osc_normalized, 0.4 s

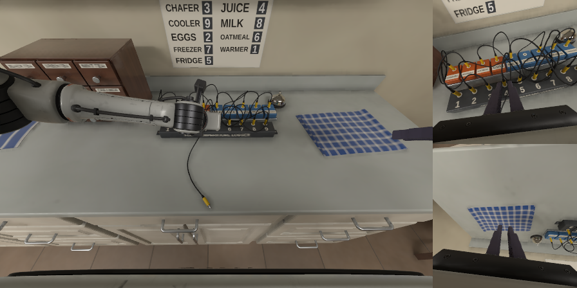R 428 -504 155, 64 -10 -76, 16 99 0, 17. L 582 44 62, 71 -6 -70, -8 -100 0, 17. Base. Head 0 50. Camera 148 0 455, 64 0 -77, 0 -100 0

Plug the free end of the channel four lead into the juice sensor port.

[0.000, 0.000, 0.000, 0.000, 0.000, 0.000, 0.74, -0.313, 0.023, 0.268, -0.009, 0.045, 0.018, 0.73, 0.000, 0.000, 0.000, 0.000, 0.000]
